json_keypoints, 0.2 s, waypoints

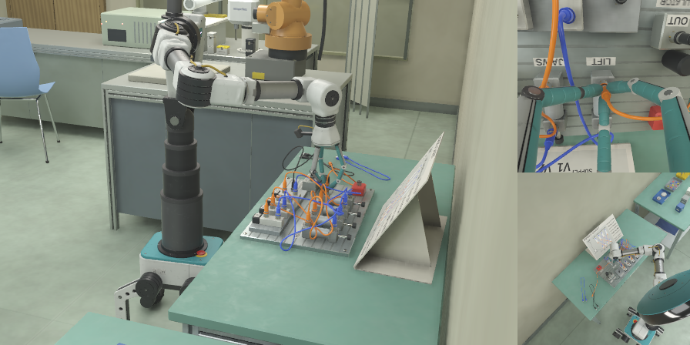R 571 -354 71, 7 11 -99, 59 80 13, 6, tips 0 -8 197, 10 5 199, -7 5 199. Base. Camera 684 -2142 787, -17 92 -36, 98 19 3
{"arm": {"points": [562.4, -366.8, 189.9, 563.5, -364.4, 69.3, 578.5, -343.9, 72.5], "thumb": [0.0, -7.7, 196.6], "index": [9.7, 5.1, 198.6], "middle": [-7.4, 5.1, 198.6]}, "base": [0.0, 0.0, 0.000]}

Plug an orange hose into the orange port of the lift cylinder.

{"arm": {"points": [563.2, -365.6, 190.4, 565.0, -361.4, 70.1, 576.8, -345.4, 72.5], "thumb": [0.0, -8.7, 197.5], "index": [3.7, 2.1, 196.6], "middle": [-3.4, 2.1, 196.6]}, "base": [0.1, 0.0, 0.000]}
